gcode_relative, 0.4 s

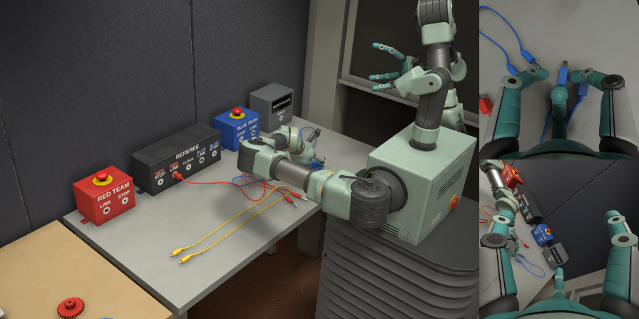R 347 -312 386, 83 56 -7, 54 -76 36, 142, tips 0 -82 147, 71 41 147, -71 41 147. L 492 -209 14, 2 -69 -72, -96 -21 17, 35, tips 0 27 140, 25 -14 146, 18 11 96. Base. Camera -407 1164 1027, 58 -63 -53, -73 -68 1

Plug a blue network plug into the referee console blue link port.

T2 G91 G1 X0.0 Y-0.2 Z-0.9 A0.0 B0.0 C0.0 S34.5
T2 M100 (thumb) 0.0 0.0 -4.2
